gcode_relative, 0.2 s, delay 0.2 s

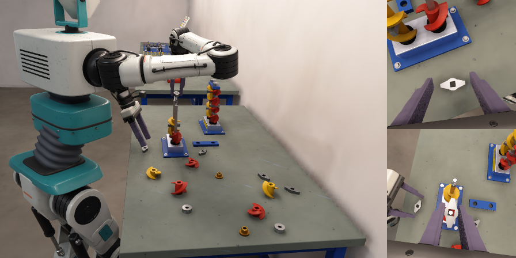R 449 -128 274, 29 31 -91, 73 -69 0, 25. L 364 -27 50, 23 -35 -91, -84 -55 0, 72. Base. Camera -541 -990 629, 74 57 -37, 62 -78 5

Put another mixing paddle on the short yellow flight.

T1 G91 G1 X0.2 Y0.4 Z-5.2 A0.0 B0.0 C0.0 S14.3
T2 G91 G1 X0.2 Y0.3 Z-15.3
